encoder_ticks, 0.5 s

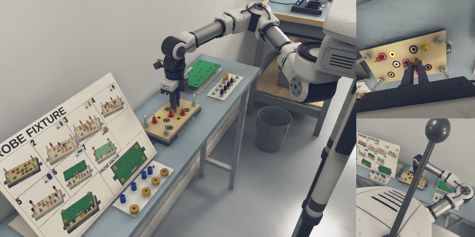R joints 47 103 -89 117 -78 84 -110, 663 96 59, 0 0 -100, 0 -100 0, 11. Torso joints 629. Base. Camera 176 874 710, 41 -67 -61, -86 -51 -1
2577,3225,1031,3378,1163,3008,792,11,629,0,0,2048

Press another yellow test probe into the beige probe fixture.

2580,3224,1030,3373,1162,3009,785,0,629,0,0,2048
